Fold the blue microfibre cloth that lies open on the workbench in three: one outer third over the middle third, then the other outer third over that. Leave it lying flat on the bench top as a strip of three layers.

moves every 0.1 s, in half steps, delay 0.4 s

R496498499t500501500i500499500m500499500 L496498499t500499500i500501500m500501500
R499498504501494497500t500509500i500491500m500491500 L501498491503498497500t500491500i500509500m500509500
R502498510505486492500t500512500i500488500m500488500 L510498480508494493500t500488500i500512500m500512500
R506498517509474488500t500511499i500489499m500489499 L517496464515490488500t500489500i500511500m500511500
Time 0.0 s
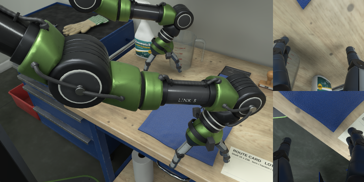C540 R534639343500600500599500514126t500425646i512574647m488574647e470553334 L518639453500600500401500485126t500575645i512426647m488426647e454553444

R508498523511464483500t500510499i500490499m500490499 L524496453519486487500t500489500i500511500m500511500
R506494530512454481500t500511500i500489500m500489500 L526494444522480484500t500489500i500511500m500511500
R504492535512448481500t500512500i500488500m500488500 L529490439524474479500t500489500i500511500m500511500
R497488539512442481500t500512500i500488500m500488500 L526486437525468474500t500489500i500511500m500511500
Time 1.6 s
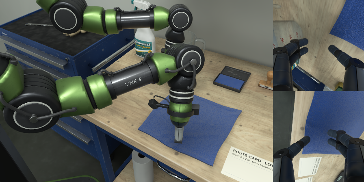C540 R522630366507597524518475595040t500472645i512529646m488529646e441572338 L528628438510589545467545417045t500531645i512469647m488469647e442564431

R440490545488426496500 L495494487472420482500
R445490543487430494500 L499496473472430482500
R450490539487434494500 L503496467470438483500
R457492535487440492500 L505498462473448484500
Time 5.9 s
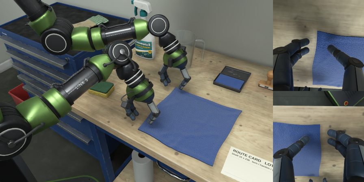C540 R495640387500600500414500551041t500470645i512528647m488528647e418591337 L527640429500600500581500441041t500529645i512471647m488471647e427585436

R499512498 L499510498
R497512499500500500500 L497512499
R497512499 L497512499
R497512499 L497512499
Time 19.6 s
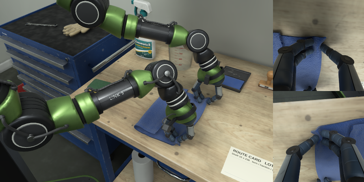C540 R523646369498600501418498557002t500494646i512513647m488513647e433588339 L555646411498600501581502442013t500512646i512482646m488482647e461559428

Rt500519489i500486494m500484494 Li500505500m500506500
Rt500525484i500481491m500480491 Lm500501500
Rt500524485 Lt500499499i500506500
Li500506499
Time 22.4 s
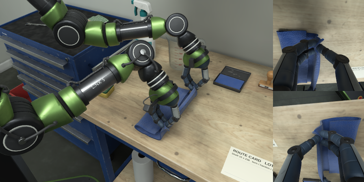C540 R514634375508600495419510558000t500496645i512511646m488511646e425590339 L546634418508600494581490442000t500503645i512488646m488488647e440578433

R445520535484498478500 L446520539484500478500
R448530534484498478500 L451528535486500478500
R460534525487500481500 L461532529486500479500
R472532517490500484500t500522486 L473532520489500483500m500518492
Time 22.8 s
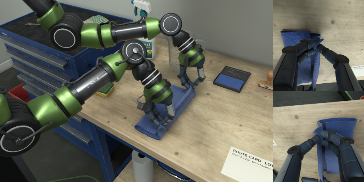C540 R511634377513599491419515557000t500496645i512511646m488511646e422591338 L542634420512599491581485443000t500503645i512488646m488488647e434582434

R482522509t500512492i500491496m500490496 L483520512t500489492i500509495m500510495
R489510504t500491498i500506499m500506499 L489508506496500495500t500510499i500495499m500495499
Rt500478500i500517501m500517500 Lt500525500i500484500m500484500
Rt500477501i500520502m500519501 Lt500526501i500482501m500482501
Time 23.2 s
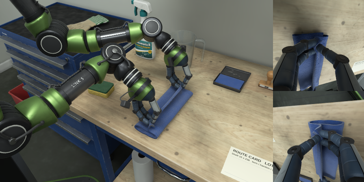C540 R502639383526595482422531554000t500496646i512511646m488511646e417591338 L534638426525595483578470445000t500503645i512488646m488488647e420588437

R497498499500500500500t500480501i500514501 Lt500519501
Rt500491500i500506500m500506500 Lt500508500i500494501m500494500
Rt500497500m500502500 Lt500502500i500499500
hold
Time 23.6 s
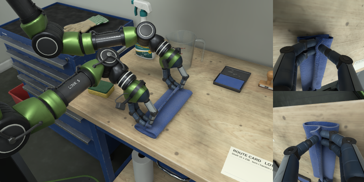C540 R500641384529593480423536553011t500488644i512516645m488516646e415592338 L532641428529593480576464446012t500512645i512483645m488484646e417589438

R495494504 L494496502
R489488510 L486490507
R483474512 L481476511503500501500
R483458512503500503500 L481460511504500505500
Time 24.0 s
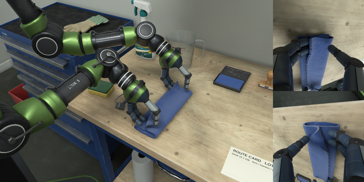C540 R500641384529593480423536553042t500470645i512529647m488529646e415592338 L532641428529593479576464446043t500531645i512471647m488471647e417589438

R483442511505500507500 L484442508505500507500
R483430511506500511500 L484428508508500510500
R483422511508500510500 L484420510508500510500
R484420508508500510500 L484418510509500512500
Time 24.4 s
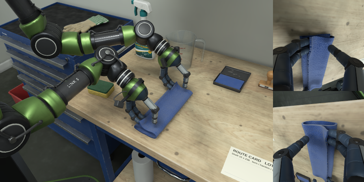C540 R499640386529593480423536553042t500470645i512529647m488529646e415592338 L530640429529594480576465446042t500531645i512471646m488471646e415589438

R484426508506500511500 L484424508506500511500
R486434507506500511500 L486434507506500511500
R489452504 L489452504505500507500
hold
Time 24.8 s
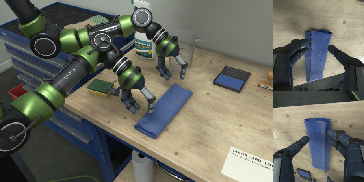C540 R496628388525595483422530554042t500470645i512529647m488529646e416591339 L527628431524596483578470444042t500530645i512471646m488471646e415589438

R497490499
hold
hold
hold
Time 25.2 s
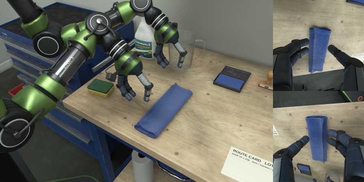C540 R493617389519597487420523555042t500470645i512529647m488529646e417591341 L525617433519597487579477444042t500530645i512471646m488471646e418588438

hold
hold
hold
hold
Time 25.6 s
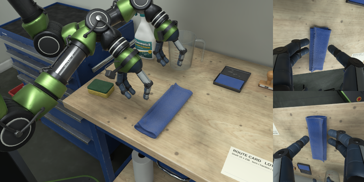C540 R493616389519597487420523555042t500470645i512529647m488529646e418591341 L525616433518597487579478443042t500530645i512471646m488471646e418588438

hold
hold
hold
hold
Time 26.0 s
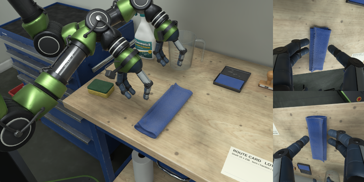C540 R493616389519597487420523555042t500470645i512529647m488529646e418591341 L525616433518597487579478443042t500530645i512471646m488471646e418588438

hold
hold
hold
hold
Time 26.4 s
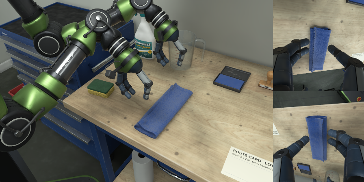C540 R493616389519597487420523555042t500470645i512529647m488529646e418591341 L525616433518597487579478443042t500530645i512471646m488471646e418588438

done
